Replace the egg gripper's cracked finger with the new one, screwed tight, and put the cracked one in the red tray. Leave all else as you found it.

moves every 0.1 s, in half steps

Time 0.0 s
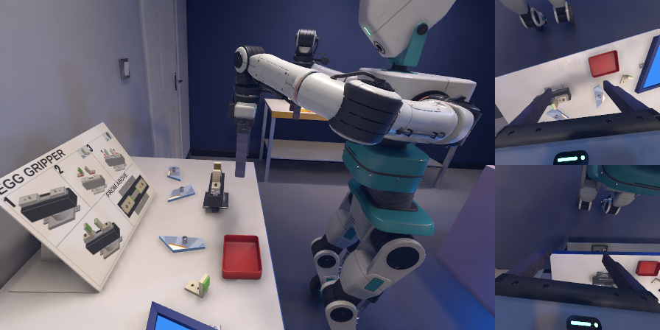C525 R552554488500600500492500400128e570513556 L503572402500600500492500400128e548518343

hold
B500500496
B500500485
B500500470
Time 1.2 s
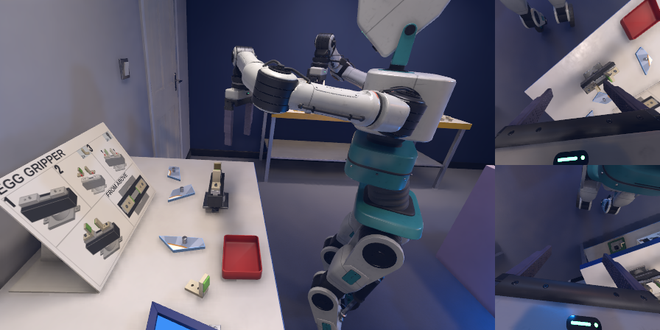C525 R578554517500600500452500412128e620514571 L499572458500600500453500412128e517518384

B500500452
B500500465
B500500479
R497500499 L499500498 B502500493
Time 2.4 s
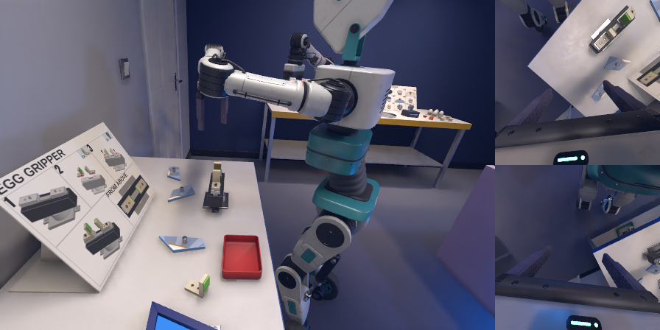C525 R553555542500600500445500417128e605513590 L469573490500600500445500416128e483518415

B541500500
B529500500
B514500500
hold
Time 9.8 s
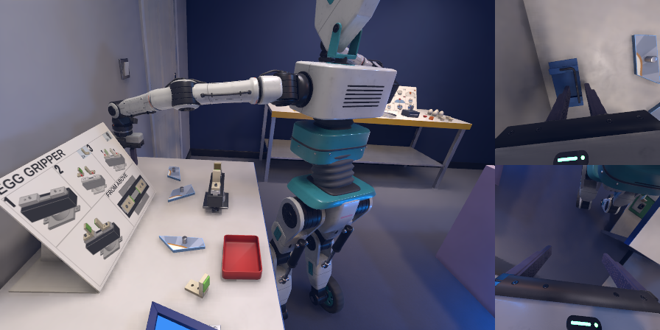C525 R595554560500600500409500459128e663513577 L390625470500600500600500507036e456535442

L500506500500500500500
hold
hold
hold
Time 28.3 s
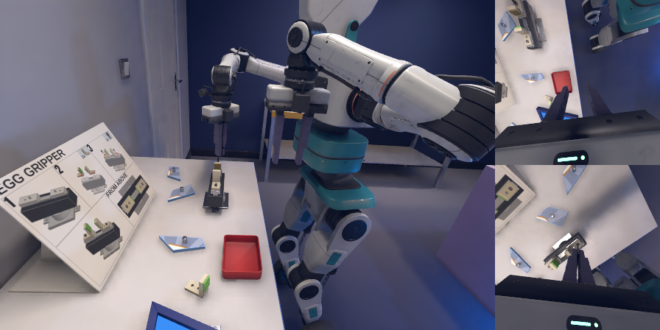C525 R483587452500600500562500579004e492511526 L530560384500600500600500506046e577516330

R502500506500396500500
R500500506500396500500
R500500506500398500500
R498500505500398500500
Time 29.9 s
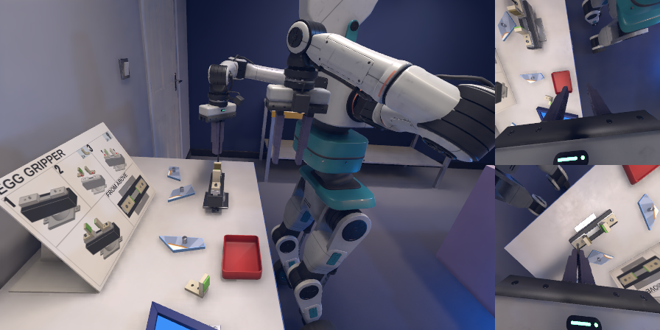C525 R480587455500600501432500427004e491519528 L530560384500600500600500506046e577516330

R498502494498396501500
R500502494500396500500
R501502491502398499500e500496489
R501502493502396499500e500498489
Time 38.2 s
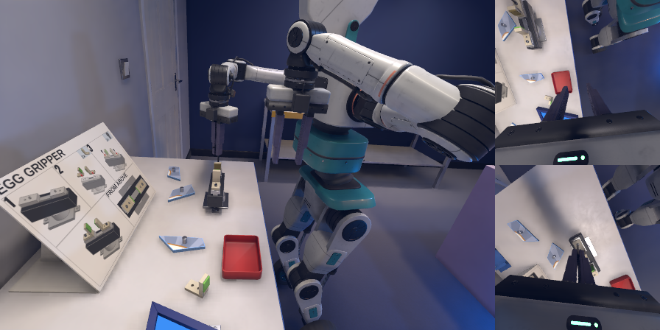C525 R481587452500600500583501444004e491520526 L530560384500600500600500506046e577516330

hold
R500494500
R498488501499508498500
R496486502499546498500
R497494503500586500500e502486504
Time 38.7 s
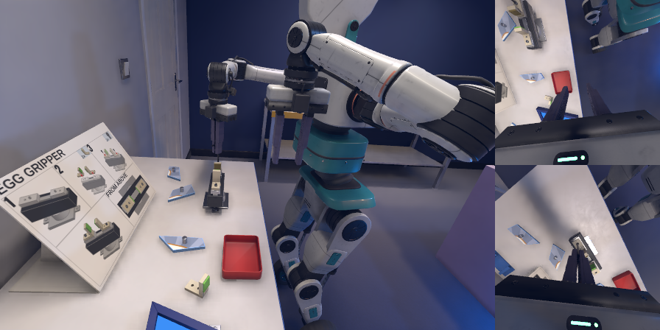C525 R480585452500600500579500439004e491519526 L530560384500600500600500506046e577516330

R498498505500604500500
R498500505500606500500
R498500505500606500500
R500500504500608500500
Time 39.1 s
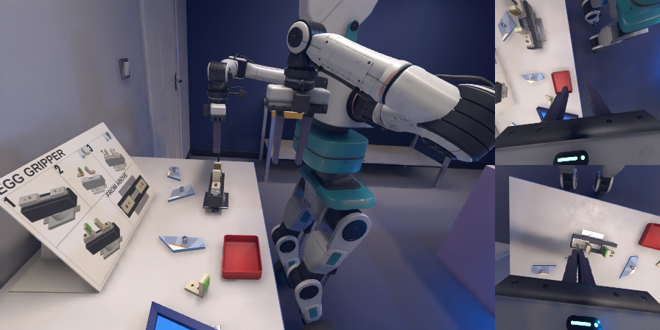C525 R480585453500600500503500400004e491517527 L530560384500600500600500506046e577516330

R502500506500608500500
R502500506500608500500
R505500507498606501500
R508500503498606501500e502484506
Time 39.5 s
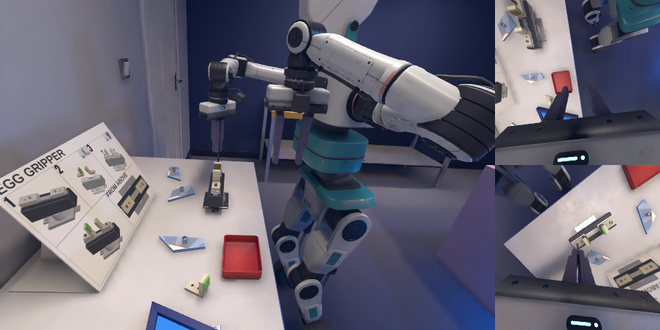C525 R480585454500600500429500430004e491516528 L530560384500600500600500506046e577516330

R507500501500608500500
R507498501500608500500
R508500499500606500500
R507500497500606500500
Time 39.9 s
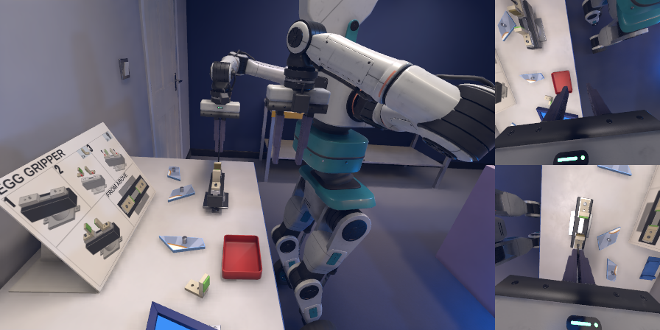C525 R482585454500600500400500494004e492514528 L530560384500600500600500506046e577516330

R507500497498608501500
R507500497498608501500
R505500496500608500500
R503500492499606498500e502484490
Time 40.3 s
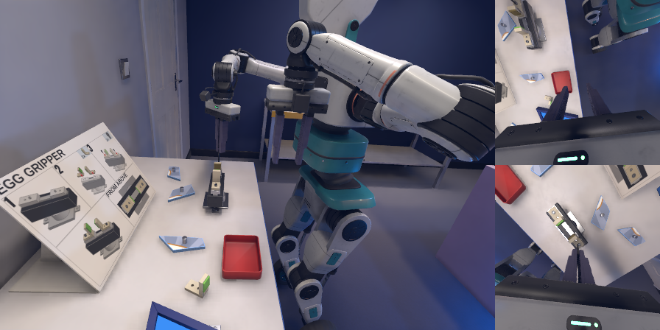C525 R484585453500600500435500576004e492512528 L530560384500600500600500506046e577516330

R502500490500606500500
R501498493500608500500
R501500493500608500500
R501500493498608501500
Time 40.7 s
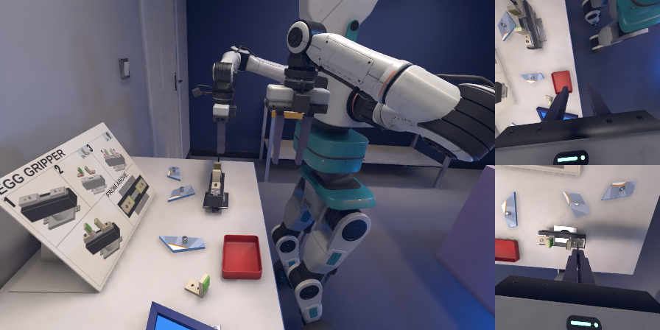C525 R484585452500600500501500600004e493509526 L530560384500600500600500506046e577516330

R499500492500606500500
R497500493500606500500
R495500493500608500500
R494500496500600500500
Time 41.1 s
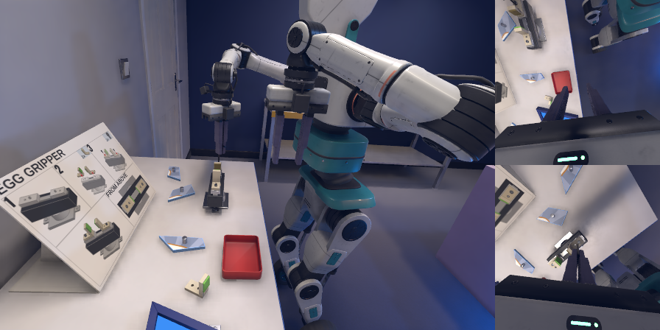C525 R483585450500600500580500560004e493506524 L530560384500600500600500506046e577516330

R497500497500562500500e504486494
hold
hold
R501500502500500500500
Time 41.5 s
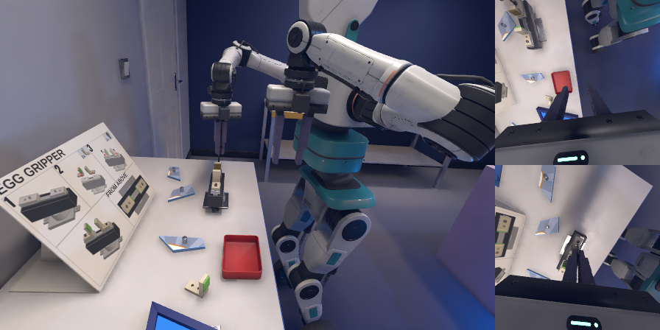C525 R483585450500600500593500536004e494504523 L530560384500600500600500506046e577516330

hold
hold
hold
R498500505
R496502510
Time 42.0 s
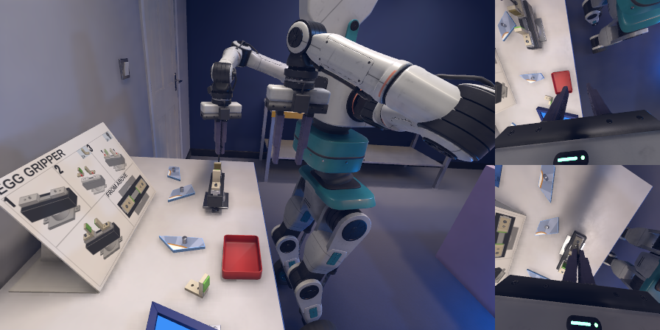C525 R483585450500600500593500536004e494504523 L530560384500600500600500506046e577516330

R496502510
R499502507
R499504503
hold
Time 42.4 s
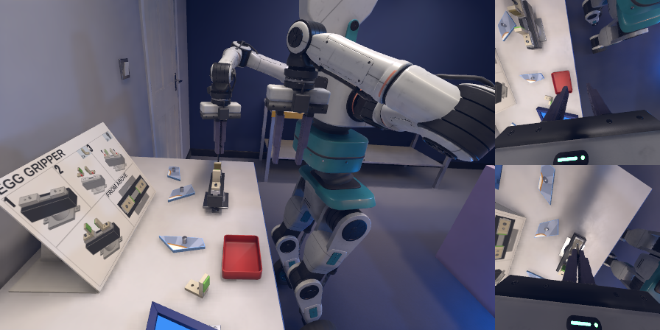C525 R482586452500600500593500536004e494505525 L530560384500600500600500506046e577516330

R500504500
R500506500500492500500
R503506501500454500500
R504502505500414500500
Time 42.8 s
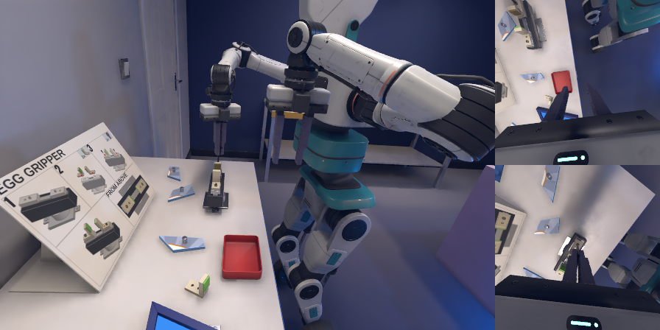C525 R483587452500600500587500550004e493506525 L530560384500600500600500506046e577516330

R505500507500398500500
R503500507500394500500
R502500506502392499500
R502500506503394501500
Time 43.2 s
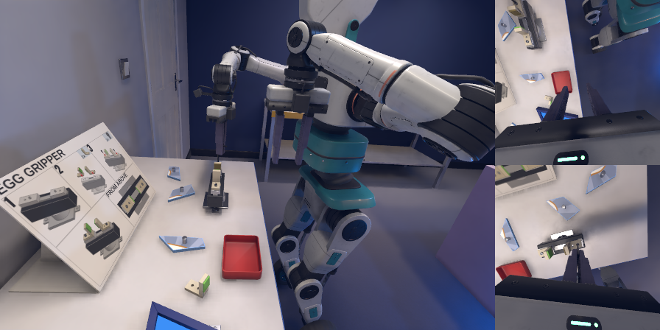C525 R483587453500600500525500597004e493509527 L530560384500600500600500506046e577516330

R501500508501394502500
R499500507500392500500
R498500505502392499500e499508509
R496500506502394499500
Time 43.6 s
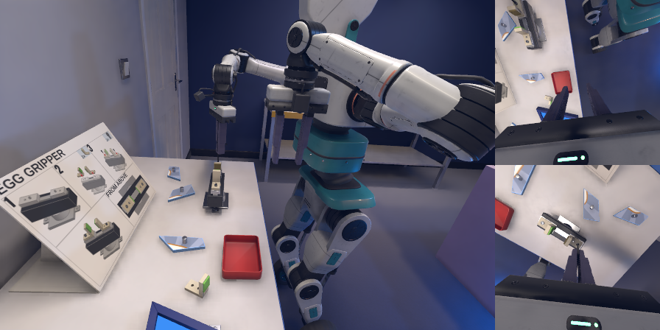C525 R483587454500600500446500584004e492512529 L530560384500600500600500506046e577516330

R496500506500394500500
R495500504500392500500
R494500502502392499500
R494500500502394499500
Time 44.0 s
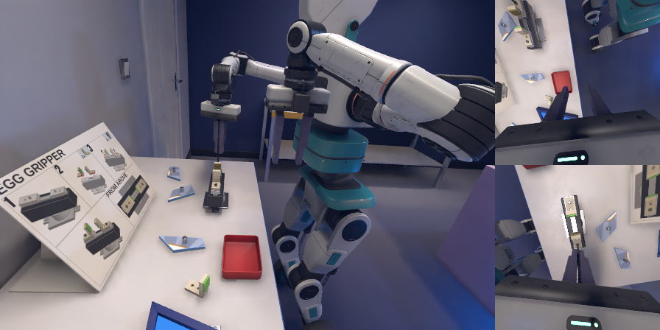C525 R482587455500600500402500519004e492514530 L530560384500600500600500506046e577516330

R493500499502392499500e499504498
R494502500500392500500
R495502498500394500500
R495502498500394500500
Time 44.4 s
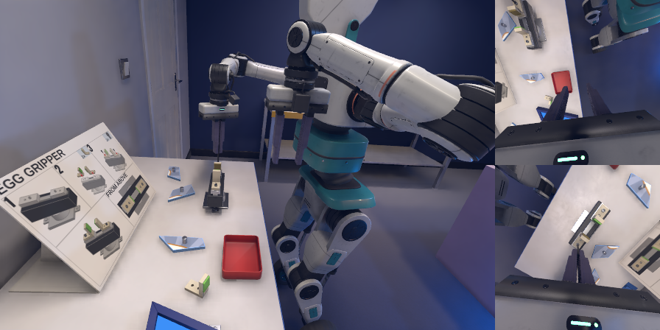C525 R480587455500600499419499441004e491516530 L530560384500600500600500506046e577516330

R496502495502392499500
R497502493502392499500
R500502494501392502500
R500502494500392500500
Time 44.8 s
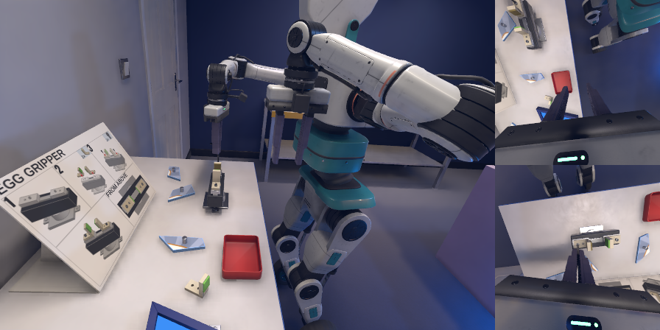C525 R480587454500600500488500401004e491518528 L530560384500600500600500506046e577516330

R502502495500392500500e500500494
R503502492502394499500
R506502493503394501500
R505502496500400500500
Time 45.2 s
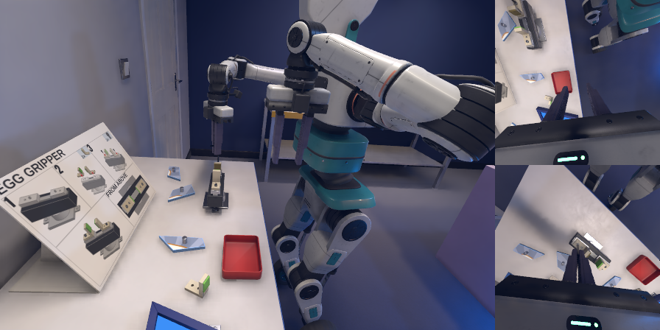C525 R480587452500600500564501423004e491519526 L530560384500600500600500506046e577516330

R502502499499438498500
R503502501500478500500
hold
hold
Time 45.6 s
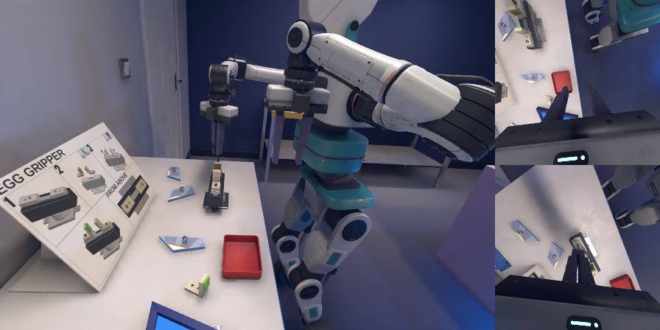C525 R481587452499600500583501444004e491519527 L530560384500600500600500506046e577516330

R500494500
R498488501501508497500
R497486503499546498500
R496494502500586500500
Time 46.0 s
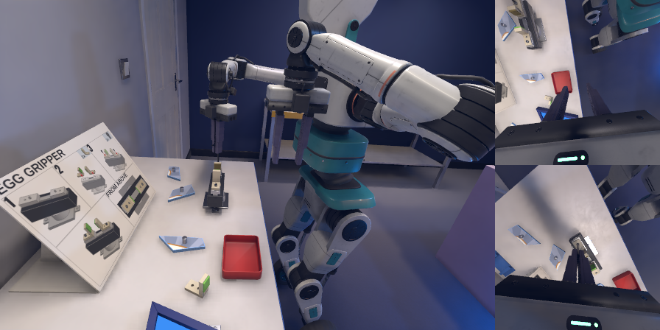C525 R480585452500600500574500432004e491518527 L530560384500600500600500506046e577516330

R497498503500604500500
R497500503500606500500
R498500505500606500500e502488504
R500500506500608500500
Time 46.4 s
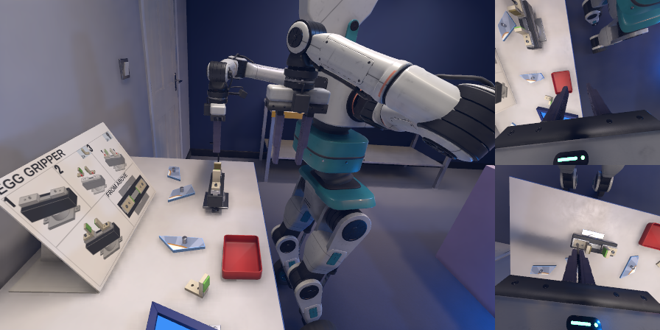C525 R480585453500600500503500400004e491517527 L530560384500600500600500506046e577516330

R503498507498608501500
R504500505498608501500
R505500502500606500500
R505500502500606500500
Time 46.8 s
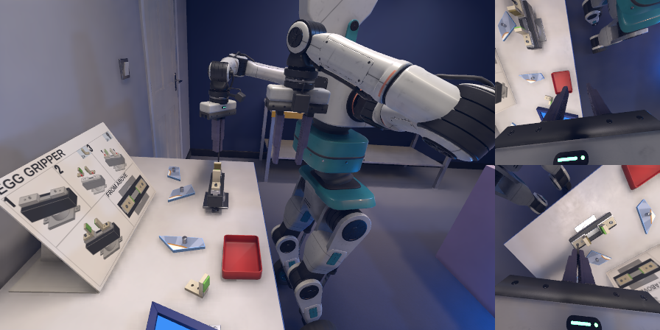C525 R481585454500600500429500430004e491515528 L530560384500600500600500506046e577516330

R505500502500608500500e503486501
R505500502499608498500
R509500501497606499500
R508500499500606500500
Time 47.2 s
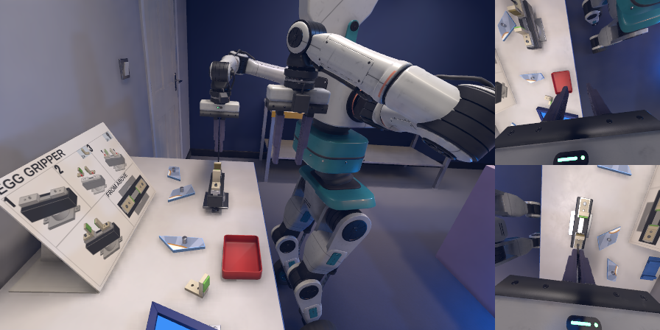C525 R482585454500600500400500494004e492513529 L530560384500600500600500506046e577516330

R507500497500608500500
R507500495500608500500
R507500495500608500500e503482492
R504500494500608500500
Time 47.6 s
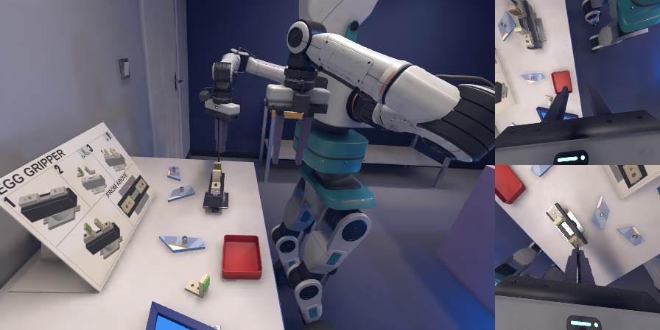C525 R484585454500600500435500576004e492510528 L530560384500600500600500506046e577516330

R503498492500606500500
R502498490500606500500
R501500491500608500500
R500502494500608500500
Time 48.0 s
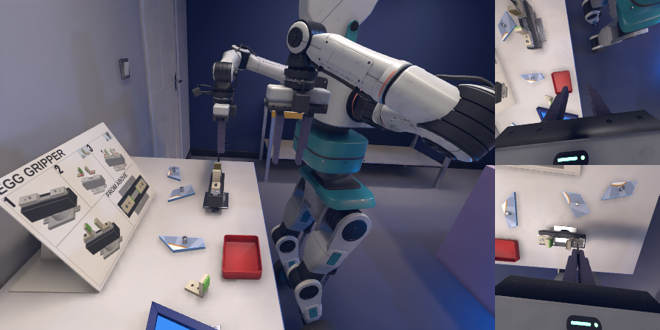C525 R484585452500600500511500599004e493507526 L530560384500600500600500506046e577516330

R497500493500606500500
R497498493500606500500
R496500495500608500500e506478489
R496500495500600500500
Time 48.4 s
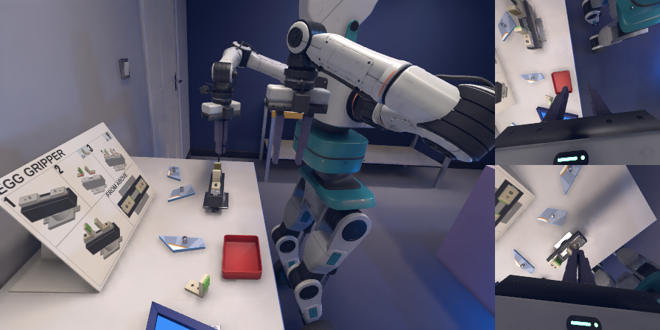C525 R483585450500600500580500560004e494504524 L530560384500600500600500506046e577516330

R497500497500562500500
hold
hold
hold
hold
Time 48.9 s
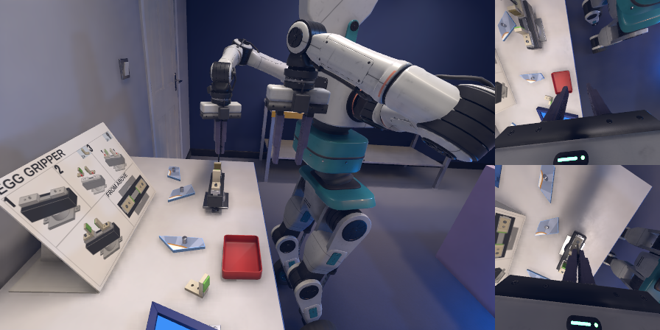C525 R483585450500600500593500536004e494503523 L530560384500600500600500506046e577516330

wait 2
R498500505
R495502509
R497502508
R500504504
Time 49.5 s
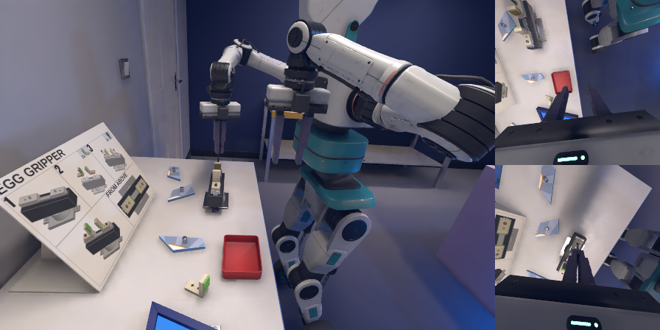C525 R482585451500600500593500536004e494503524 L530560384500600500600500506046e577516330

hold
R498504501
R498504501
R500506500500494500500
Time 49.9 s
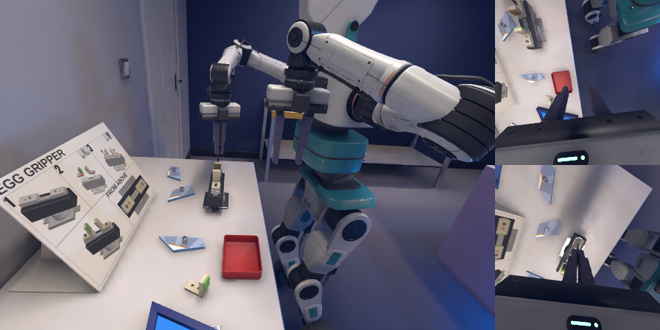C525 R482586452500600500593500536004e494503524 L530560384500600500600500506046e577516330

R503504501500456500500
R505502502500414500500
R506500504500396500500
R504500505500394500500
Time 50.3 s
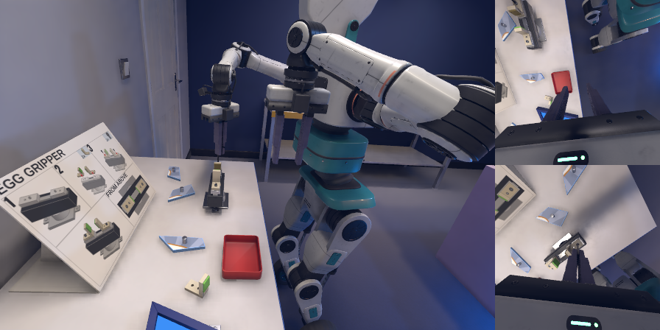C525 R483586452500600500562500579004e493506525 L530560384500600500600500506046e577516330

R504500505500394500500
R502500506500394500500
R500502506500394500500
R499502507499394498500
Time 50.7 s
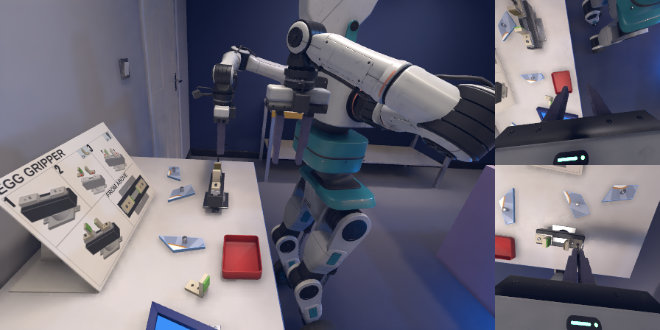C525 R483586454499600500485500599004e493509527 L530560384500600500600500506046e577516330

R496502506499392498500e499508507
R498502505500392500500
R495502504500394500500
R494502502500394500500
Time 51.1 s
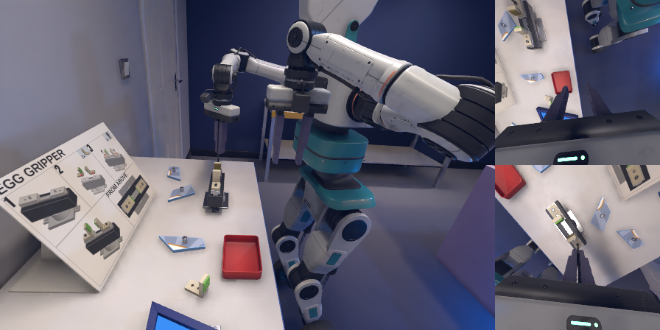C525 R483586455499600500424500565004e492511529 L530560384500600500600500506046e577516330

R494502502500394500500
R494502500500392500500
R493502499500392500500
R495502498500394500500
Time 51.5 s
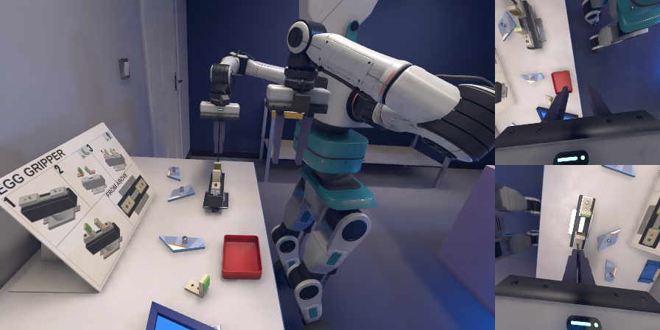C525 R481586455499600500402499479004e492514529 L530560384500600500600500506046e577516330

R494500496500394500500
R493500494501394497500e499504492
R495500493502394499500e500502494
R497500493500392500500e499508498
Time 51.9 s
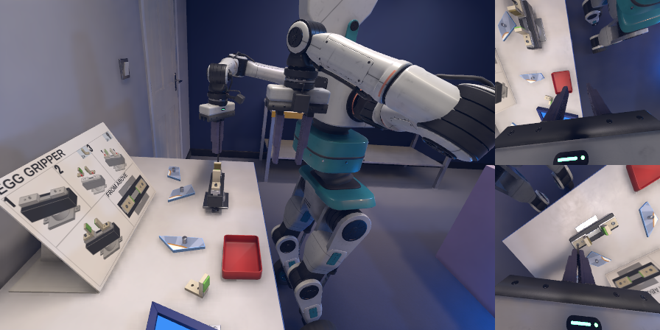C525 R480586454500600500448500415004e491516528 L530560384500600500600500506046e577516330

R499500492500392500500e499508498
R499502492500394500500e499506492
R501502493500394500500e499506498
R503502492500394500500
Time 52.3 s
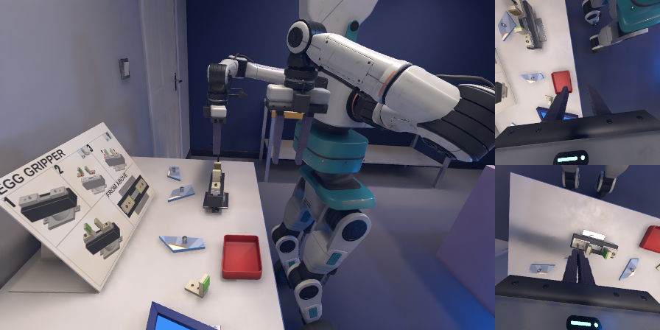C525 R480586453500600500527500404004e491517527 L530560384500600500600500506046e577516330

R504502494500392500500
R502502495499400498500
R501502497499438498500
hold
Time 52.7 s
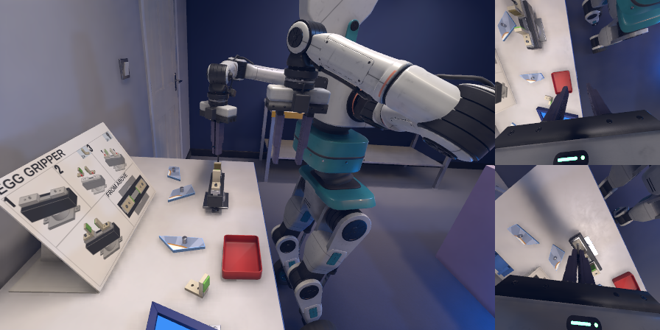C525 R480586452501600500581500441004e491519526 L530560384500600500600500506046e577516330

hold
hold
R500494500
R500488500498508501500
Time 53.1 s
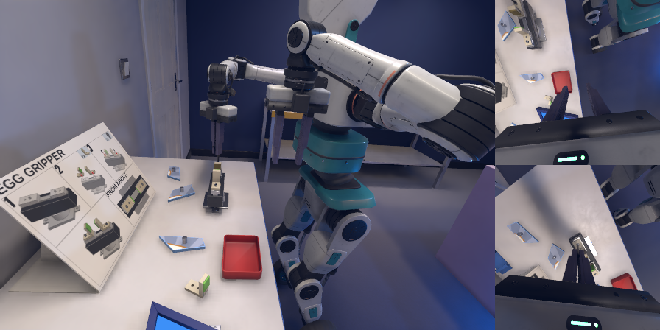C525 R480586452500600500581500442004e491519526 L530560384500600500600500506046e577516330

R498486501500544500500
R497494503500586500500
R495498504500604500500
R496500506500606500500e502488504
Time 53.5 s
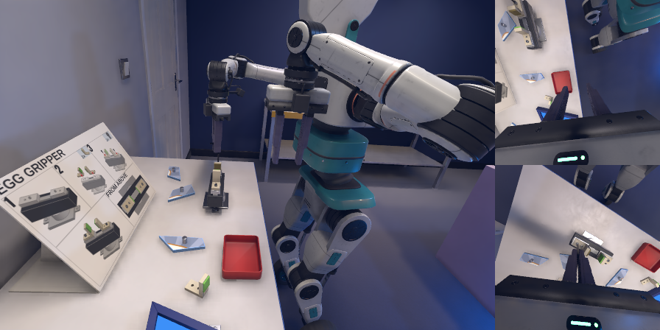C525 R480584452500600500530500405004e491517527 L530560384500600500600500506046e577516330

R500500504500606500500
R502500506500608500500
R502500506500608500500
R504500505498606501500
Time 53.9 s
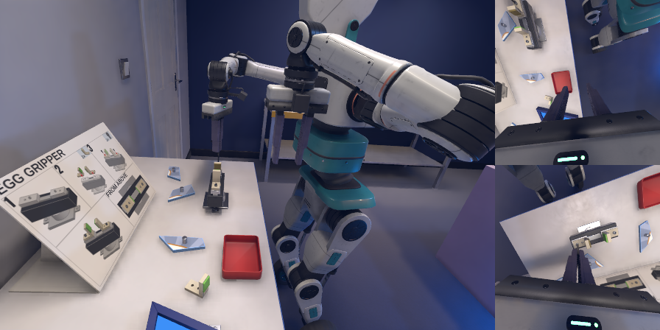C525 R480585454500600500451500413004e491515527 L530560384500600500600500506046e577516330

R506500504498606501500
R506500504500608500500e503484501
R505500502499608498500
R506498500499606498500
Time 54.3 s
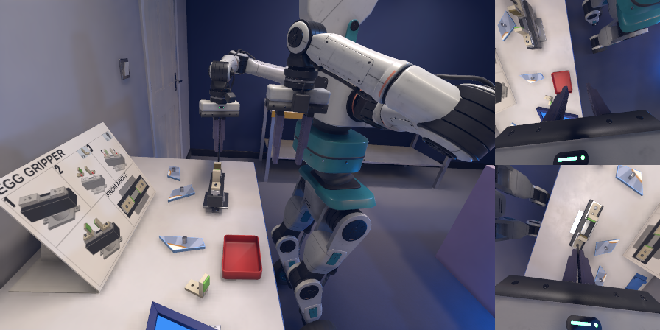C525 R481585454500600500403500476004e492513528 L530560384500600500600500506046e577516330

R506500500500606500500
R508500499500608500500
R507500497500608500500
R507500495500608500500
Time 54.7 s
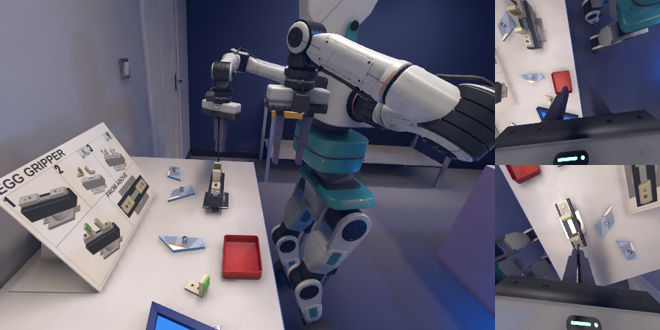C525 R483585454500600500416500555004e492511528 L530560384500600500600500506046e577516330

R506500493500608500500e504482494
R504500494500606500500
R503498492500606500500
R501500493500608500500
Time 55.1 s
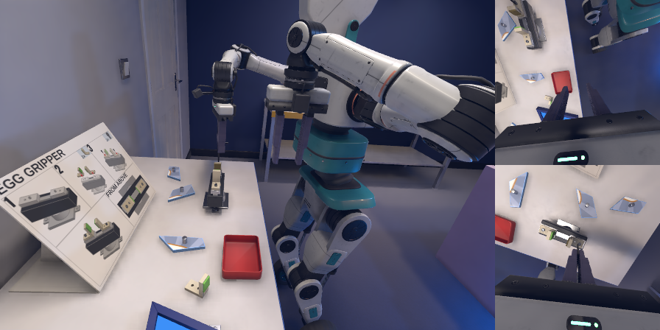C525 R484584452500600500482500598004e493507526 L530560384500600500600500506046e577516330

R501500491500608500500
R499500492500606500500
R498500494500606500500
R497500493500608500500e506478489
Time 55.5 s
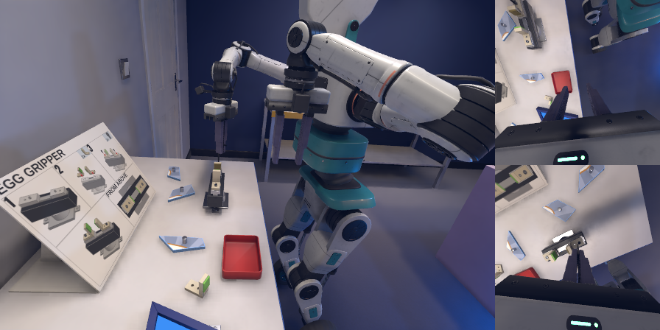C525 R484585451500600500560500580004e494505524 L530560384500600500600500506046e577516330

R495500493500608500500
R496500495500600500500
R497500499500562500500
hold
